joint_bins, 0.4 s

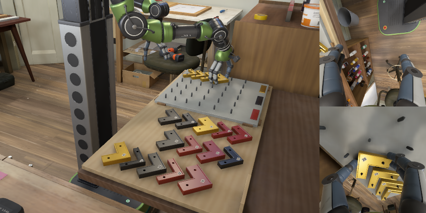R joints -38 16 75 20 -55 148, 493 141 936, 0 0 -100, -45 -89 0, 69, tips 0 -43 145, 12 40 147, -12 46 147. L joints -11 -51 133 1 -106 -3, 136 203 956, 26 -10 -96, -94 22 -27, 126, tips 0 75 145, 12 -74 147, -12 -74 147. Torso joints 801. Base. Camera 713 -1052 1420, -35 81 -48, 91 41 3

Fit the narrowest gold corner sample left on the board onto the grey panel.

128 126 138 127 120 131 158 128 122 128 128 133 128 128 136 128 128 128 128 128 128 128 255 128 128 128 128 128 128 128 128 128 128 128 128 128
